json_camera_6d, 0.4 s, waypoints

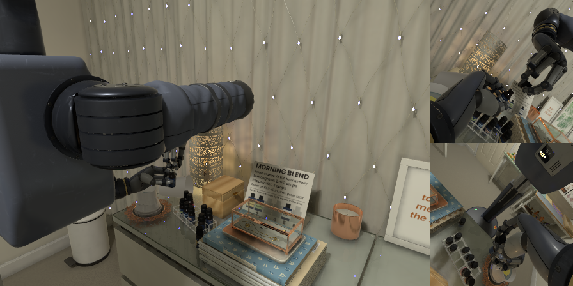R -125 70 865, 0 96 29, -43 26 -87, 14, tips 15 31 124, 24 59 125, 6 60 125, -10 43 56, -22 42 51. L -149 120 900, 98 14 -11, -17 50 -85, 19, tips 15 -28 125, 21 -62 126, 4 -61 125, -13 -59 122, -28 -58 109. Base. Camera 545, -1 -96 -28
{"right": {"position": [-0.125, 0.070, 0.865], "rotation": [0.905, 0.124, -0.407, -0.426, 0.262, -0.866], "gripper": 0.014, "thumb": [0.015, 0.031, 0.124], "index": [0.024, 0.059, 0.125], "middle": [0.006, 0.060, 0.125], "ring": [-0.010, 0.043, 0.056], "little": [-0.022, 0.042, 0.051]}, "left": {"position": [-0.149, 0.120, 0.900], "rotation": [0.059, -0.856, -0.514, -0.167, 0.499, -0.850], "gripper": 0.019, "thumb": [0.015, -0.028, 0.125], "index": [0.021, -0.062, 0.126], "middle": [0.004, -0.061, 0.125], "ring": [-0.013, -0.059, 0.122], "little": [-0.028, -0.058, 0.109]}, "base": [0.000, 0.000, 0.000]}

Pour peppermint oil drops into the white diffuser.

{"right": {"position": [-0.125, 0.069, 0.865], "rotation": [0.905, 0.123, -0.407, -0.426, 0.262, -0.866], "gripper": 0.000, "thumb": [0.017, 0.050, 0.118], "index": [0.022, 0.051, 0.122], "middle": [0.006, 0.048, 0.119], "ring": [-0.010, 0.043, 0.056], "little": [-0.022, 0.042, 0.051]}, "left": {"position": [-0.226, 0.110, 0.959], "rotation": [0.313, -0.345, -0.885, -0.304, 0.846, -0.437], "gripper": 0.004, "thumb": [0.015, -0.053, 0.117], "index": [0.020, -0.047, 0.121], "middle": [0.004, -0.057, 0.123], "ring": [-0.012, -0.054, 0.120], "little": [-0.028, -0.058, 0.109]}, "base": [0.000, 0.000, 0.000]}
